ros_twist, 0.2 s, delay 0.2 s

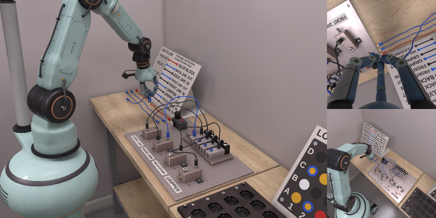R 469 137 165, 20 9 -97, 86 45 22, 6, tips 0 -13 146, 7 4 148, -11 4 147. Camera -279 -1015 755, 53 73 -44, 81 -59 -2

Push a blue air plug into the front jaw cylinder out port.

twist: {linear: {x: -0.010, y: -0.015, z: 0.001}, angular: {x: 0.03, y: -0.17, z: -0.53}}
gripper: {position: 0.003}
thumb: {thumb_x: 0.000, thumb_y: 0.000, thumb_z: 0.000}
index: {index_x: 0.000, index_y: 0.000, index_z: 0.000}
middle: {middle_x: 0.000, middle_y: 0.000, middle_z: 0.000}
